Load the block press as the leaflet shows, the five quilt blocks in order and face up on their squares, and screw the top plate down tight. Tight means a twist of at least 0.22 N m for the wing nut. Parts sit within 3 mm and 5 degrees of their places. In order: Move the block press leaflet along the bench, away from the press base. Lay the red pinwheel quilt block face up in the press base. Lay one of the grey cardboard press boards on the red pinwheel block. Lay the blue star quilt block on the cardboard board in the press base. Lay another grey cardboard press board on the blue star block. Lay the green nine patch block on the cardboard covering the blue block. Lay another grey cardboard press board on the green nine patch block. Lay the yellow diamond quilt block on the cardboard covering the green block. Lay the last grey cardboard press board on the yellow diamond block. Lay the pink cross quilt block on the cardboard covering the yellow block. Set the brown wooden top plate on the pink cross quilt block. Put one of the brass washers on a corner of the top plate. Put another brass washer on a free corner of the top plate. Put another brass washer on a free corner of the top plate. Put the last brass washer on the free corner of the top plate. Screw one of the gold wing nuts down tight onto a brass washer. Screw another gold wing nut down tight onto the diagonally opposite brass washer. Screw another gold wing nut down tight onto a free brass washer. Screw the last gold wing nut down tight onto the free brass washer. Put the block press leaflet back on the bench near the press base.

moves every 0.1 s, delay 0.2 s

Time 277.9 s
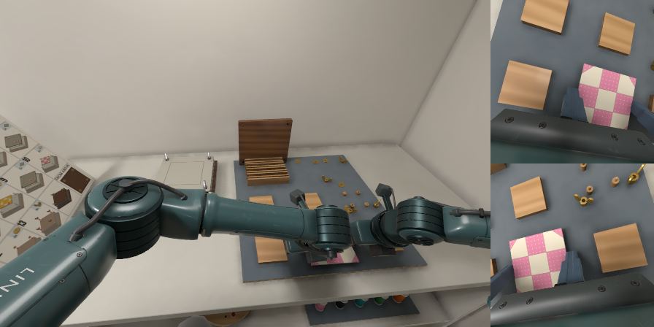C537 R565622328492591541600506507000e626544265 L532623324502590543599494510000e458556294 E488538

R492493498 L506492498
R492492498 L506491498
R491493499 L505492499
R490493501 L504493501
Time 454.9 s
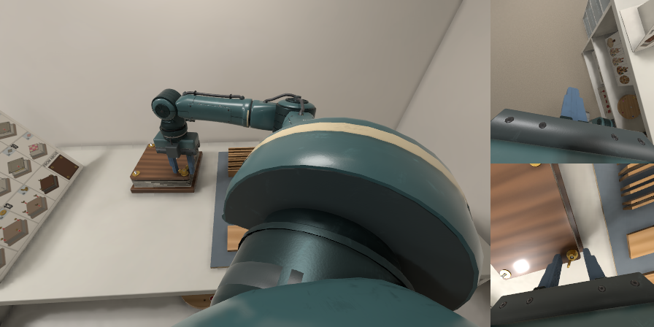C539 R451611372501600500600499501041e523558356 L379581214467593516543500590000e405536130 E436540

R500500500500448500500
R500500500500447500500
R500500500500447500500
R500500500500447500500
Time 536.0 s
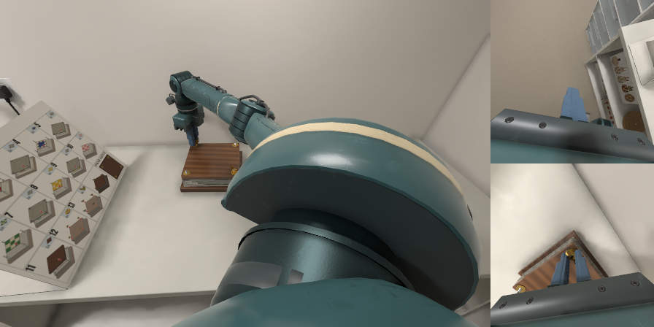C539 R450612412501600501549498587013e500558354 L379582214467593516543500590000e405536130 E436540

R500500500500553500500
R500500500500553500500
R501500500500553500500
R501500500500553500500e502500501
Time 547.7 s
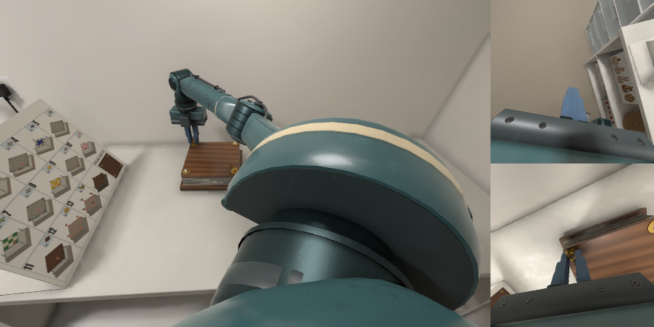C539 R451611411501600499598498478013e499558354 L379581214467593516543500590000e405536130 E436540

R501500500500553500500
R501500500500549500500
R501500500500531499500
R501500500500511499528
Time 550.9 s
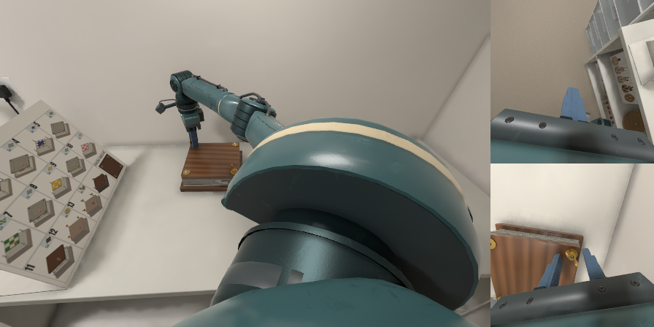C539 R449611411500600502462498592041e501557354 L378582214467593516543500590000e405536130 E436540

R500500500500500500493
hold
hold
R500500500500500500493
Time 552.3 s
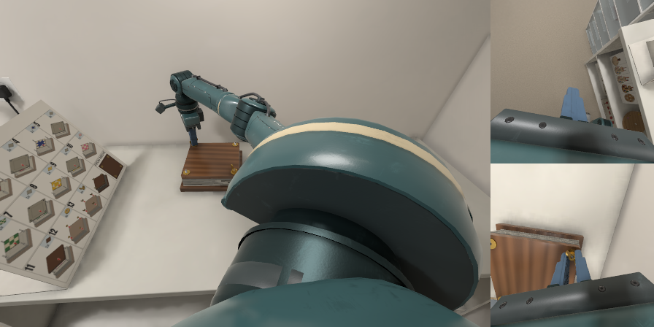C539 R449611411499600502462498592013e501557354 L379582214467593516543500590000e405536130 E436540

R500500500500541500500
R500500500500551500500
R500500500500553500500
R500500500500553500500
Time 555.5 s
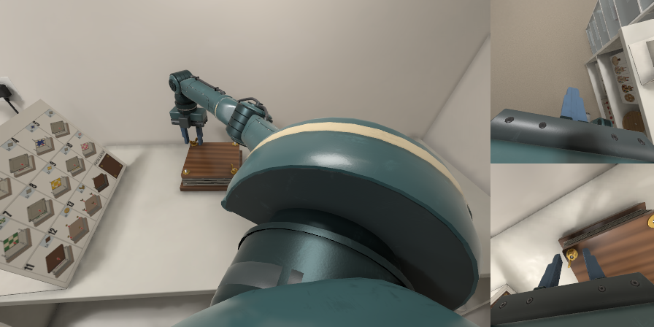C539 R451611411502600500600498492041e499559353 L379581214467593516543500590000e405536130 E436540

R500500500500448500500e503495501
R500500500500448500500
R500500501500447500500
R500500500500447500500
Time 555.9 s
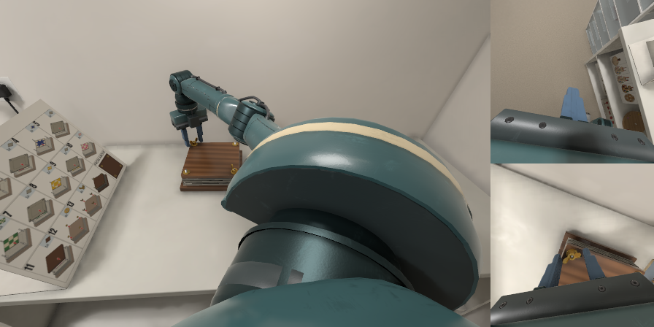C539 R450612411501600501576498565041e500559354 L378582214467593516543500590000e405536130 E436540

R499500500500447500500
R499500500500447500500
R500500500500451500500
R500500500500470500500
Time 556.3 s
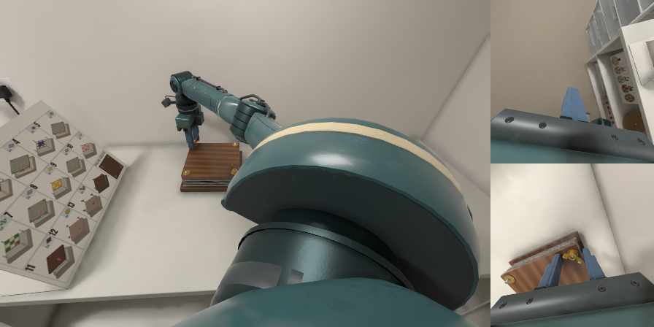C539 R449612412500600502508498600041e500558354 L379582214467593516543500590000e405536130 E436540

R500500500500488500500
hold
hold
R500500500500501500493
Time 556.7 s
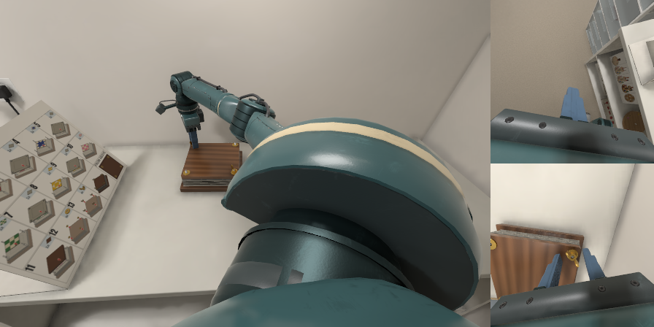C539 R449612411500600501462499592041e500558354 L379582214467593516543500590000e405536130 E436540

hold
R500500500500500500493
R500500500500500500493
R500500500500500500493
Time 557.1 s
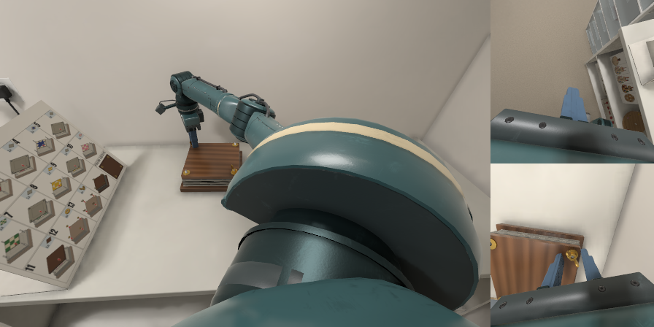C539 R449612411500600501462499593034e500558354 L378582214467593516543500590000e405536130 E436540

R500500500500500500493
R500500500500500500493
R500500500500500500493
R500500500500500500494
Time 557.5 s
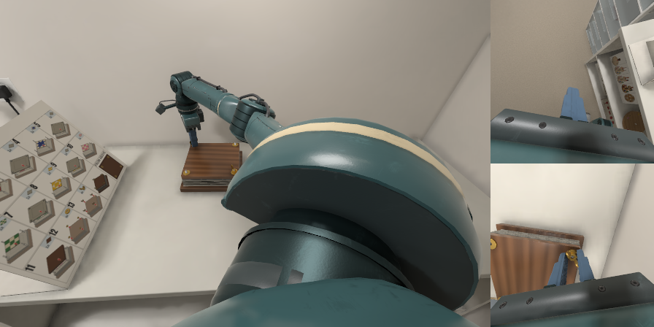C539 R449612411500600501462499592020e500558354 L379582214467593516543500590000e405536130 E436540

hold
R500500500500504500500
R500500500500522500500
R501500500500541500500
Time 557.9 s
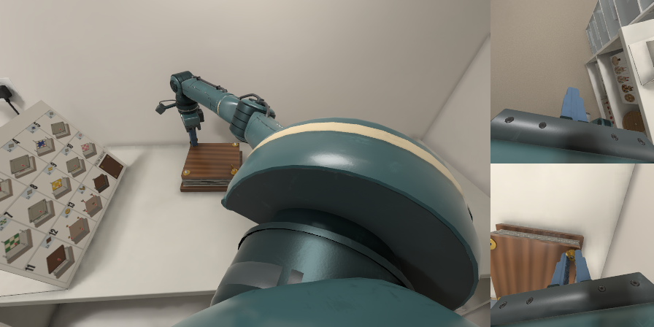C539 R449612411499600501462498592013e500558354 L379582214467593516543500590000e405536130 E436540

R501500500500551500500
R501500500500553500500e501499500
R501500499500553500500
R501500499500553500500
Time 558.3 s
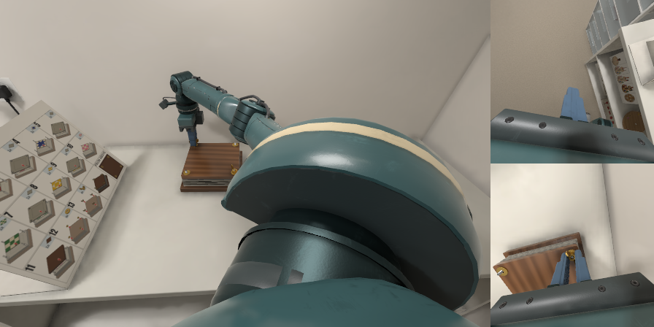C539 R449612412500600502512498599013e500559354 L379582214467593516543500590000e405536130 E436540

R501500499500553500500
R501500500499553500500
R501500500499553500500
R501500500500553500500
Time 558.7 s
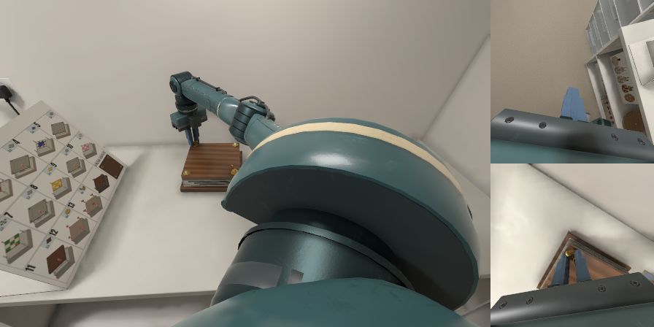C539 R450612412501600501579498562013e500559354 L379582214467593516543500590000e405536130 E436540

R501500499500553500500
R501500499500553500500
R501500499499553500500e498499500
R501500499499553500500
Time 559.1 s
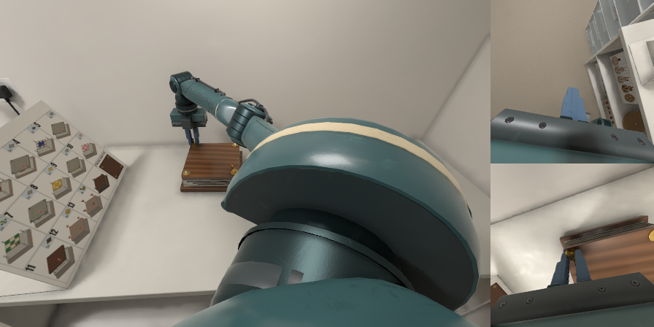C539 R451612411501600500599499488013e499560353 L379582214467593516543500590000e405536130 E436540

R501500499500552499500
R501500499500549499500
R501500499499531500500
R501500499499512500528
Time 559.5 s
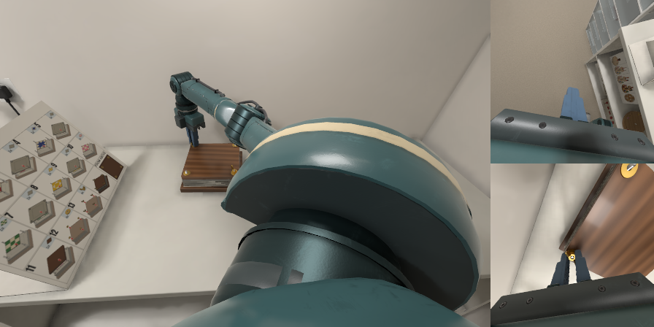C539 R451613410501600499562499422013e498561353 L379582214466593516543500590000e405536130 E436540

hold
R500500500
hold
hold
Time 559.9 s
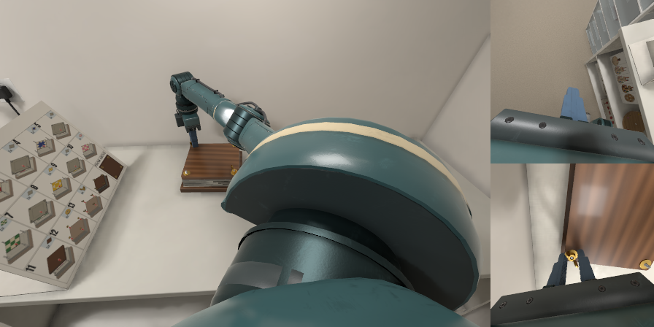C539 R451613410500600498538498407026e497561353 L378582214467593516543500590000e405536130 E436540

hold
R500500500500496500500
R500500500500478500500
R500500500500459500500
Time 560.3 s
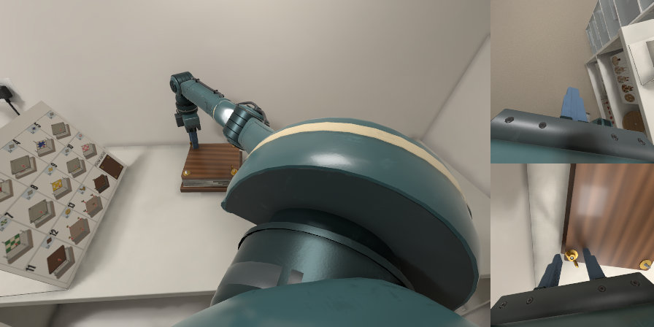C539 R451613410501600498538498407041e497561352 L378582214467593516543500590000e405536130 E436540

R500499500500449500500
R500499500500447500500
R500500500500447500500
R500500500500448500500
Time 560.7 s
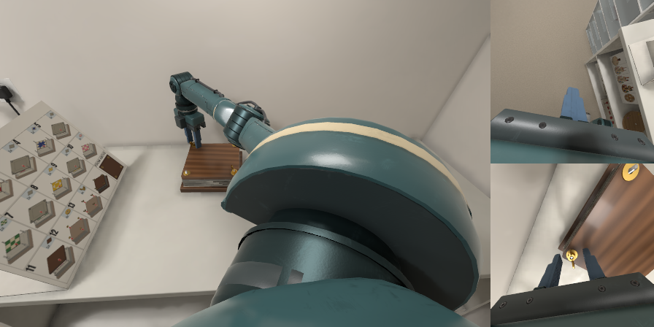C539 R451613410502600499578498438041e497560353 L379582214467593516543500590000e405536130 E436540

R500500500500447500500e505496503
R500500500500447500500
R500500501500447500500
R500500500500447500500
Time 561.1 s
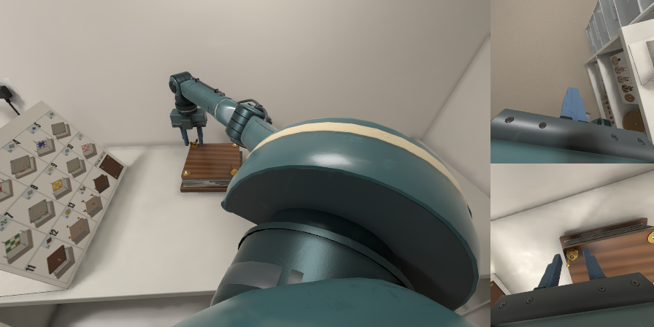C539 R451612411502600500599498511041e499559353 L379582214467593516543500590000e405536130 E436540

R500500500499447500500
R500500500499447500500
R499500500500448500500
R500500500501448500500
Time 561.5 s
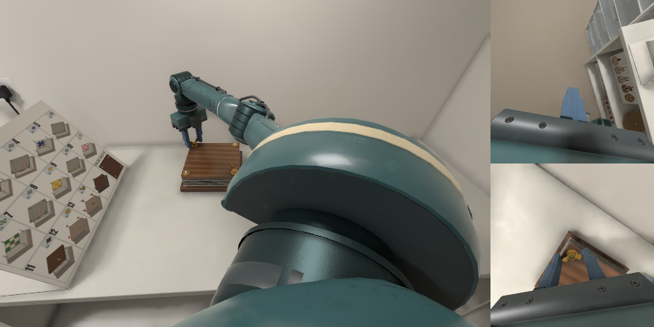C539 R450612412501600501562498578041e500558354 L378582214467593516543500590000e405536130 E436540

R500500500500447500500
R500500500500450500500
R499500500500469500500
R500500500
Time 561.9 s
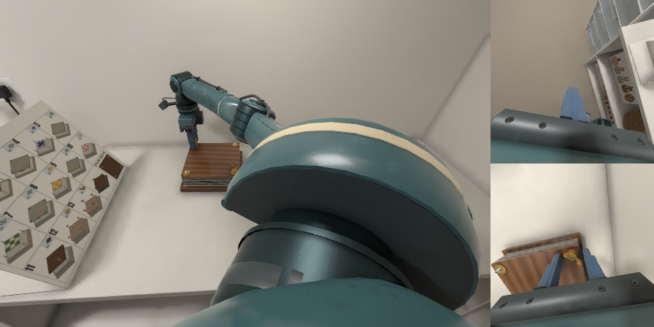C539 R449612412500600502488498599041e500558354 L378582214466593516543500590000e405536130 E436540

hold
hold
R500500500500500500493
hold
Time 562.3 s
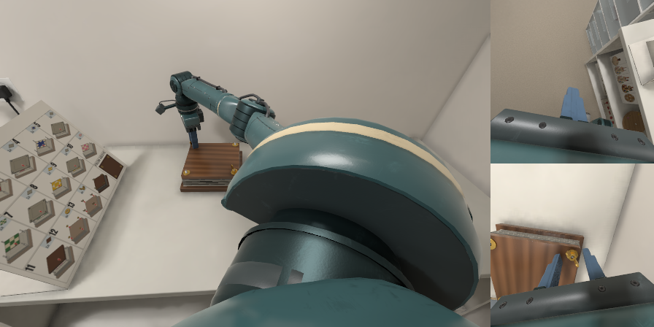C539 R449612411500600502462498592041e500558354 L379582214467593516543500590000e405536130 E436540

hold
R500500500500500500493
hold
R500500500500500500493
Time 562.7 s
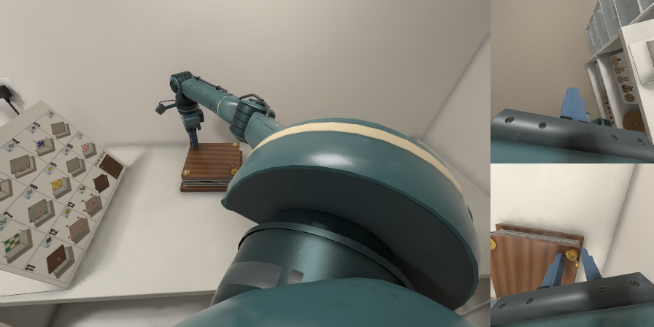C539 R449612411500600502462498592029e500558354 L379582214467593516543500590000e405536130 E436540

hold
R500500500500500500493
hold
R500500499500500500497
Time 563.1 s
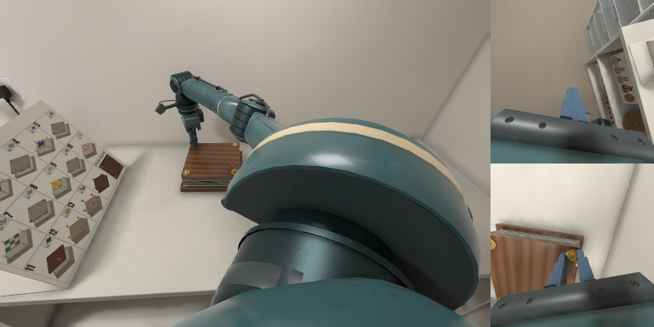C539 R449612411500600502462498592015e500558354 L379582214467593516543500590000e405536130 E436540

R500500500500512500500
R500500500500533500497
R500500500500548500497e500499500
R500500500500552500497
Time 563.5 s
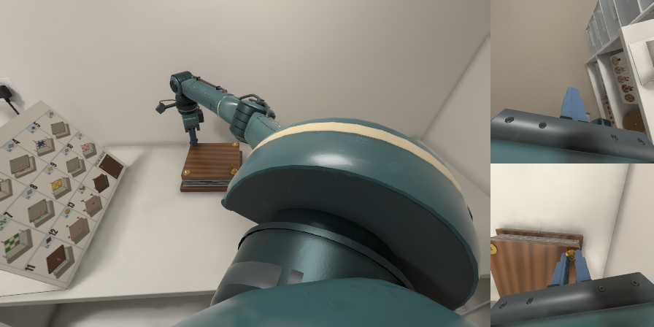C539 R449612411500600502474498597013e500558354 L379582214467593516543500590000e405536130 E436540

R500500500500552500500
R500500500500553500500
R500500500500553500500
R501500500500553500500
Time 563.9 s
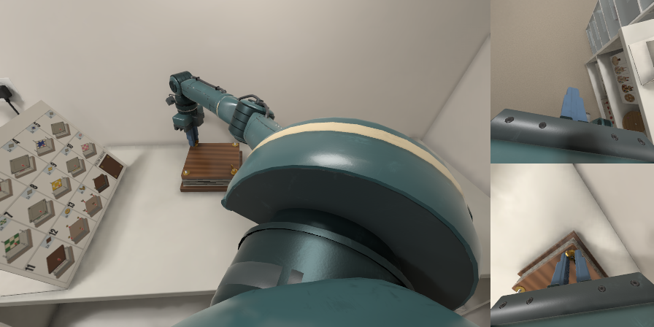C539 R450612412501600501549498587013e500558354 L379582214467593516543500590000e405536130 E436540

R501499500500553500500
R501499500500553500500
R501500500500553500500
R501500500500553500500e501500500
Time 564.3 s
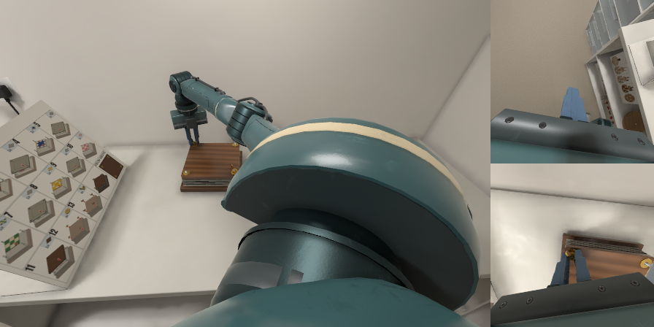C539 R451612411502600500596498527013e499559353 L379582214467593516543500590000e405536130 E436540

R501500500500553500500
R501500499500553500500
R501500499500553500500
R501500499500553500500
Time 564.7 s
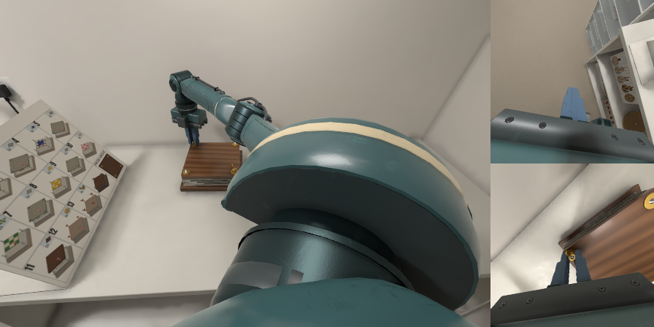C539 R451612411501600499587498451013e498559353 L379581214467593516543500590000e405536130 E436540

R501500499500541500500
R501500499500520499500
R501500499500505499528
hold
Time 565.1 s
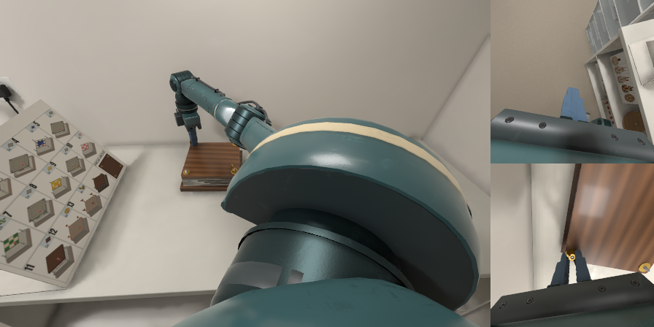C539 R451612410500600499539499408013e498561353 L379581214467593516543500590000e405536130 E436540

hold
hold
hold
hold
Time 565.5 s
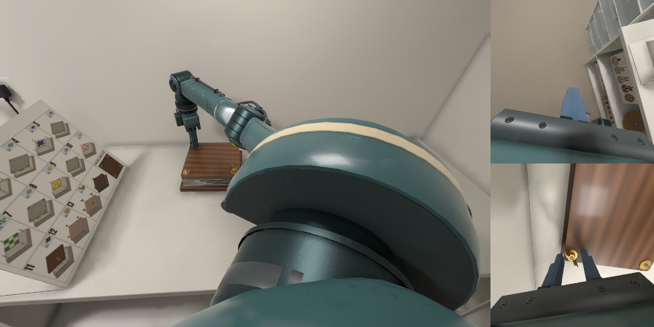C539 R451612410501600499538499408037e498561353 L379581214467593516543500590000e405536130 E436540

R500500500500489500500
R500500500500468500500
R500499501500452500500
R500499501499447500500
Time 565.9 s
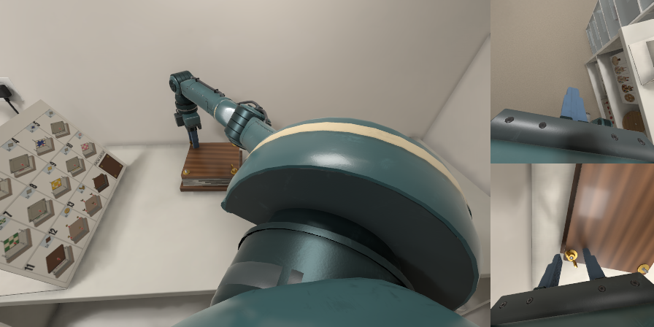C539 R451612410501600499549498413041e498561353 L379581214467593516543500590000e405536130 E436540

R500500500499448500500
R499500500500447500500e504495502
R500500500500447500500
R500499500500447500500
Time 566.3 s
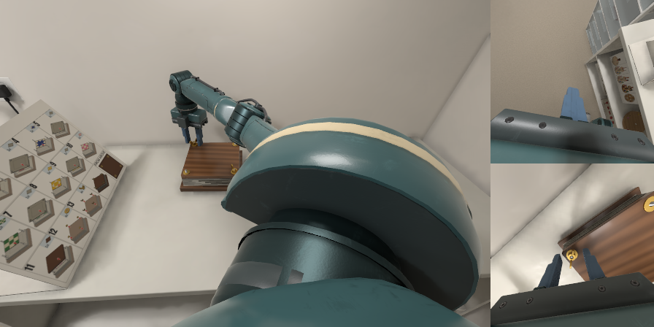C539 R451612411502600499596498472041e498560353 L379581214467593516543500590000e405536130 E436540

R500500500500447500500
R500501500500447500500
R500500500500448500500
R500500500500447500500
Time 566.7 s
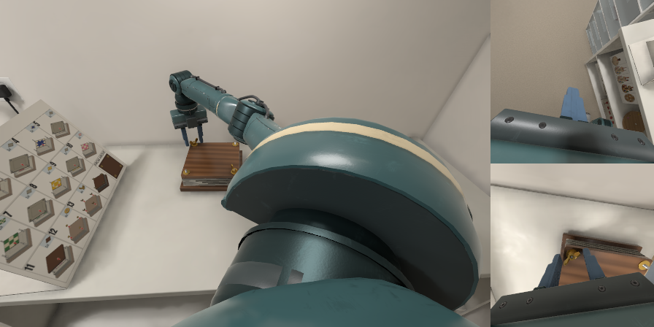C539 R451612412502600501587498548041e499558354 L379581214467593516543500590000e405536130 E436540

R500500500500447500500
R499500500500447500500
R499500500500447500500
R500500500500447500500
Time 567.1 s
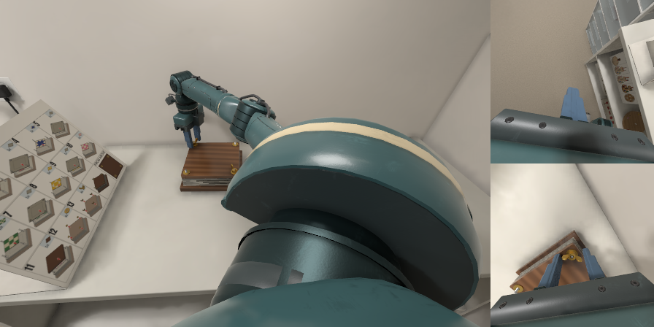C539 R450612412501600502528498596041e500558354 L379581214467593516543500590000e405536130 E436540

R500500500500459500500
R500500500500480500500
hold
hold
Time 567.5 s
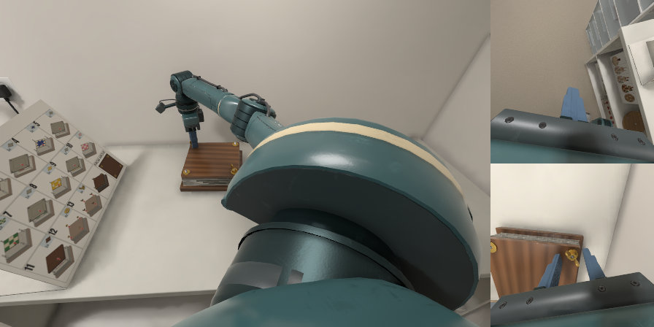C539 R449612411499600502463498593041e501558354 L378581214467593516543500590000e405536130 E436540

R500500500500501500493
hold
R500500500500500500493
R500500500500500500493
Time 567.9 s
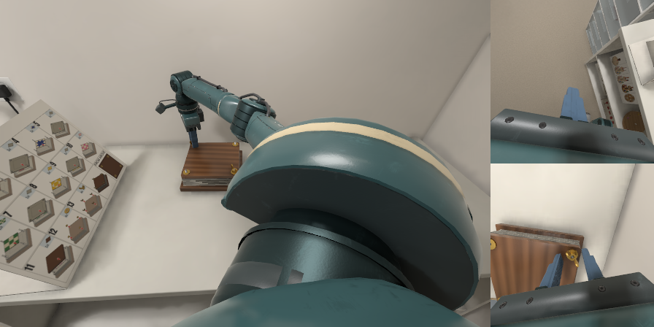C539 R449612411499600502462498593034e501558354 L379581214467593516543500590000e405536130 E436540

R500500500500500500493
R500500500500500500493
R500500500500500500493
R500500500500500500493
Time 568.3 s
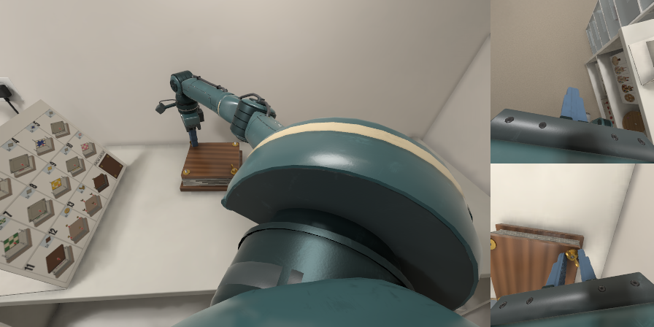C539 R449612411499600502462498592020e501558354 L379581214467593516543500590000e405536130 E436540

R500500500500500500493
hold
R500500500500504500500
R500500499500522500500
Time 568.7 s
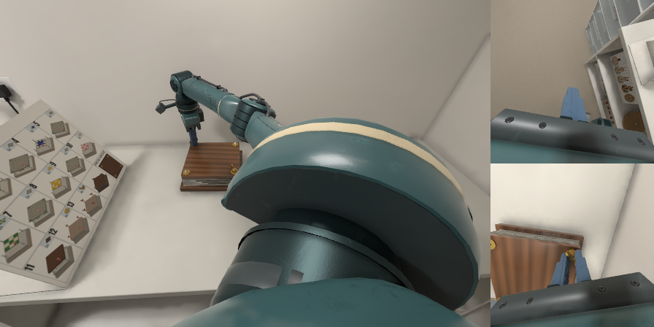C539 R449612411499600502462498592013e501558354 L379581214467593516543500590000e405536130 E436540

R500499499500541500500e500498500
R500499499500551500500
R500499500500553500500
R501499500500553500500
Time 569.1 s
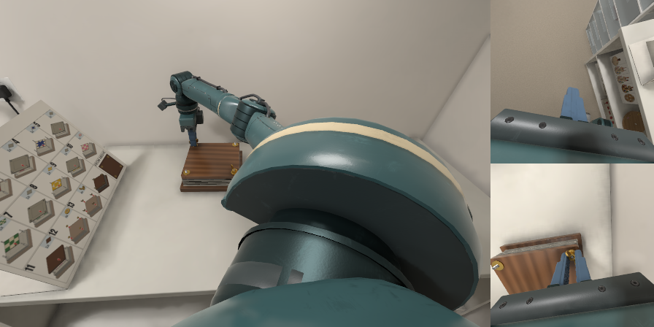C539 R449613411500600502502498600013e501558354 L378582214466593516543500590000e405536130 E436540

R501499500500553500500
R500499500500553500500
R500499500500553500500
R500499500500553500500
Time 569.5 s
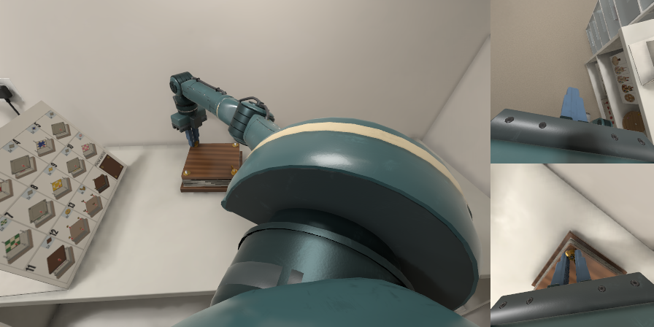C539 R450613412501600501572498569013e500559354 L379582214467593516543500590000e405536130 E436540

R500500500500553500500e499499501
R500500500500553500500
R501500500500553500500
R501500500500552500500
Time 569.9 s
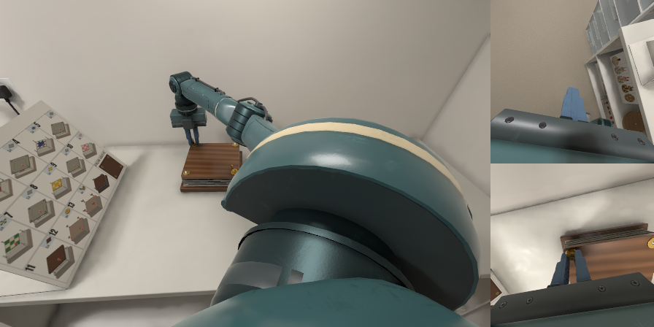C539 R451612411502600500600498498013e498559353 L379582214467593516543500590000e405536130 E436540

R501499500500553500500
R501499500500553500500
R501499500500550500500
R501499500500531500500
